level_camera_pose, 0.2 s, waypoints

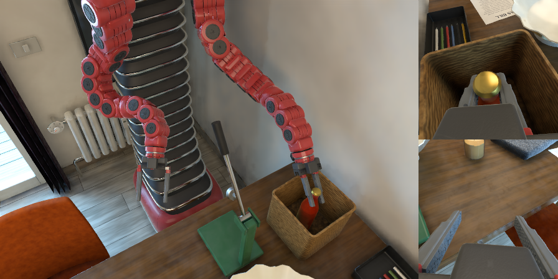R -204 981 598, -6 57 -82, -100 0 8, 80. L 339 959 570, 27 64 -72, -94 0 -35, 25. Camera 1927, -1 75 66, 100 1 0
R449745399494557418400500508080 L585740393527564428406500465025

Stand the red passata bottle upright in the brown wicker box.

L585740393526564428406500465000
